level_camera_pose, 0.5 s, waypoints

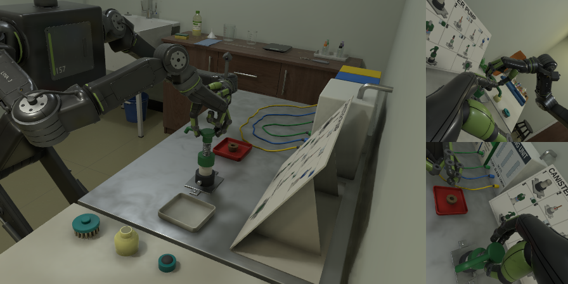R 14 403 845, -1 100 1, 95 1 30, 36, tips 15 20 124, 24 70 125, 7 73 125, -10 43 56, -22 42 51. L -6 378 1043, -78 0 -62, -62 6 78, 96, tips 15 12 123, 24 -104 125, 6 -106 125, -10 -40 66, -22 -39 59. Base. Camera 563, 3 46 89, 100 -7 0
R504601461499600501595501530036t500500500i500500500m500500500r500500500l500500500 L498594511422500438438506578096t500500500i500500500m500500500r500500500l500500500 B500500500

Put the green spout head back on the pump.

R503601461499600501595501530054t500492500i499511500m500509500r500497509l500498508 Li500498500m500500501
